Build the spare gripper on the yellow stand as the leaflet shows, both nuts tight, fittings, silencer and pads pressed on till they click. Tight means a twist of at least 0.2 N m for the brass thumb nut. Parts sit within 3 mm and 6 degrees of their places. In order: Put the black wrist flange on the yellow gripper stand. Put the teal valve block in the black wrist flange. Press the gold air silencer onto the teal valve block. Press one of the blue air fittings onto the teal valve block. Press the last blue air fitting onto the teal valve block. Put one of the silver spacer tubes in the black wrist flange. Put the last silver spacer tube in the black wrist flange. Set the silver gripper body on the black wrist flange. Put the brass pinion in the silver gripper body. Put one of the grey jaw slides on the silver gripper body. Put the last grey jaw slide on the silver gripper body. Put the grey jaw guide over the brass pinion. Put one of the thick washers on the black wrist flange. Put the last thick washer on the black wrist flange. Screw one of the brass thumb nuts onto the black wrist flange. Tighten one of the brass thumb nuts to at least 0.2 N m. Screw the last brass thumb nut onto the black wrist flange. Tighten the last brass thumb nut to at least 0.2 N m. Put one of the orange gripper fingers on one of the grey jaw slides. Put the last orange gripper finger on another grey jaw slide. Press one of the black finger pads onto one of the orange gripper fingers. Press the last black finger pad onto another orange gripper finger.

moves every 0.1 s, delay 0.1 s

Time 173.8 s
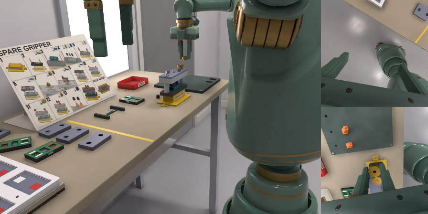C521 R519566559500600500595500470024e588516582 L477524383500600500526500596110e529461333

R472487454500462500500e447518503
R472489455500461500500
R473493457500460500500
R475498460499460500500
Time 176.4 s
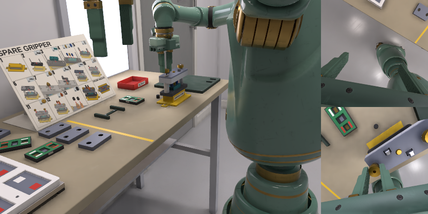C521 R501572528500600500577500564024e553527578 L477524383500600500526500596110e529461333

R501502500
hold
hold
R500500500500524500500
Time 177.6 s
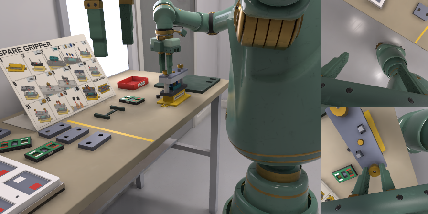C521 R501573528500600500556500417024e553533576 L477524383500600500526500596110e529461333

R501501500500557500500e500499500
R501501500500557500500
R501501500500557500500e500502499
R501501500500557500500e500497501
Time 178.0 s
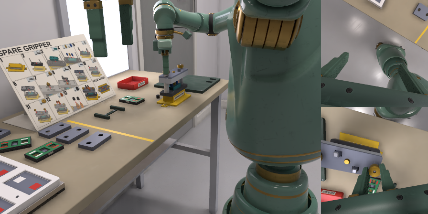C521 R501573528500600500472500404024e553534576 L477524383500600500526500596110e529461333

R501501500500557500500e500498501
R501501501500557500500
R501501501500557500500e501502499
R501501500500557500500e500498500
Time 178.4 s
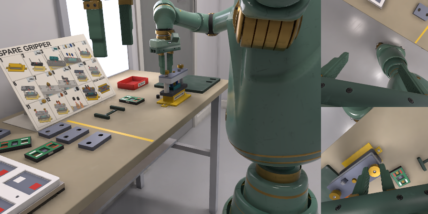C521 R501573528500600500408500460024e553534576 L477524383500600500526500596110e529461333

R501501500500557500500e501498501
R501501500499557500500
R501501500499557500500e501502500
R502501500500557500500e500497501
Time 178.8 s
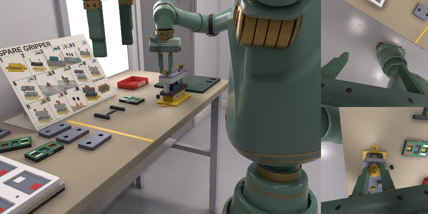C521 R501573528499600500410500544024e553534576 L477524383500600500526500596110e529461333

R502501500500557499500
R502501500500557499500
R502501500500553500500
R502501500499532500500
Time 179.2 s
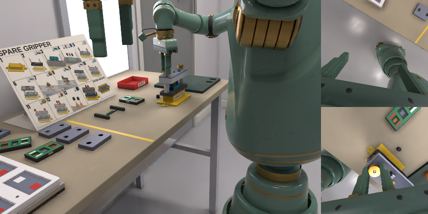C521 R501573528499600500474499597024e553537575 L477524383500600500526500596110e529461333

R501501500499511500500
hold
R502501500500500499500
hold
hold
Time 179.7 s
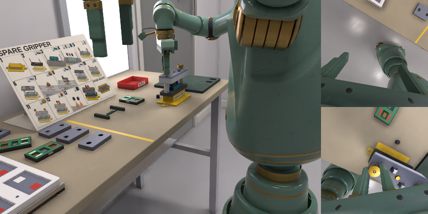C521 R501573528499600500484500599023e553538575 L477524383500600500526500596110e529461333

R501499500500500500500
hold
hold
hold
R501499500500500500500
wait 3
R501499500500500500514
R501499500500500500511
hold
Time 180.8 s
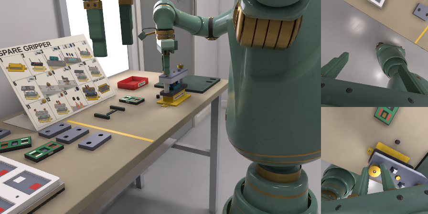C521 R501573528499600500485500599037e553538575 L477524383500600500526500596110e529461333

R500500500
hold
R500500500500484499500
R500500500500460499500
R501500500500447500500
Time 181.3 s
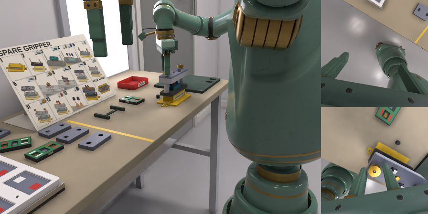C521 R501573528500600500475500597034e552537575 L477524383500600500526500596110e529461333

R501500500500444500500
R501500500500443500500
R501500500500443500500
R501500500500443500500
